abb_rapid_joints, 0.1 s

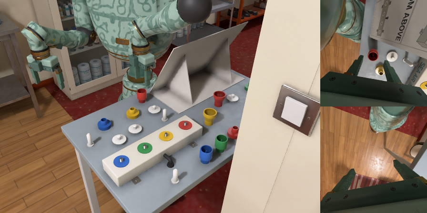R joints 2 -2 3 118 69 -160 67, 332 -249 84, 0 0 -100, 0 100 0, 110. L joints 88 21 -132 135 75 -75 114, 208 109 106, -2 -1 -100, 52 85 -2, 58. Torso joints 439. Base. Camera 1072 511 675, -75 -28 -60, -35 94 -1
T_ROB_R: MoveAbsJ [2.0,-2.0,2.9,118.3,68.7,-160.3,66.9], vmax, fine, tool0;
T_ROB_R: g_MoveTo 110.0;
T_ROB_L: MoveAbsJ [87.8,20.9,-131.6,135.1,74.8,-75.4,113.9], vmax, fine, tool0;
T_ROB_L: g_MoveTo 58.1;
Set_torso [438.6];
Set_base [0.0,0.0,0.0];

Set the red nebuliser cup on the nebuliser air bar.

T_ROB_L: MoveAbsJ [86.9,20.3,-131.8,133.9,74.0,-75.6,114.1], vmax, fine, tool0;
